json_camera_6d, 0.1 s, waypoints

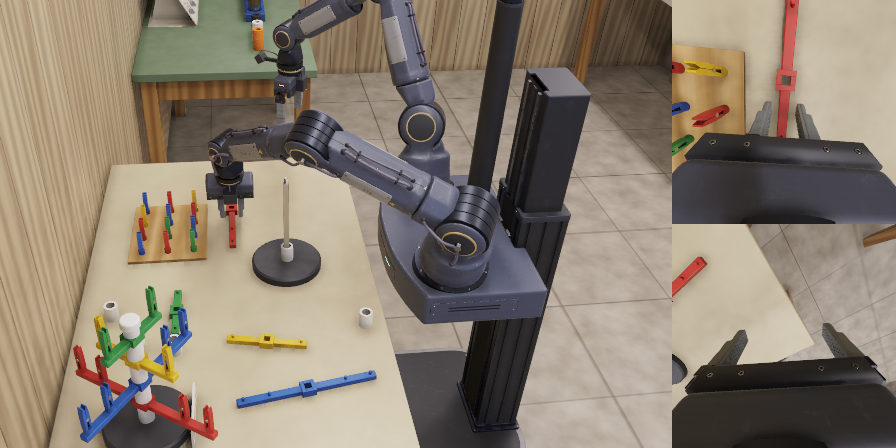R -126 -303 1982, -3 81 58, 33 -54 77, 109. L -260 -31 1803, -7 63 77, 99 -5 13, 34. Base. Camera 1071, 3 -81 -59
{"right": {"position": [-0.126, -0.303, 1.982], "rotation": [-0.944, -0.215, 0.249, 0.328, -0.544, 0.772], "gripper": 0.109}, "left": {"position": [-0.260, -0.031, 1.803], "rotation": [-0.118, -0.773, 0.624, 0.991, -0.050, 0.126], "gripper": 0.034}, "base": [0.000, 0.000, 0.000]}

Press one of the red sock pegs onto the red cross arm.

{"right": {"position": [-0.140, -0.289, 1.965], "rotation": [-0.940, -0.223, 0.257, 0.338, -0.543, 0.769], "gripper": 0.070}, "left": {"position": [-0.258, -0.033, 1.782], "rotation": [-0.117, -0.774, 0.622, 0.991, -0.050, 0.124], "gripper": 0.034}, "base": [0.000, 0.000, -0.001]}
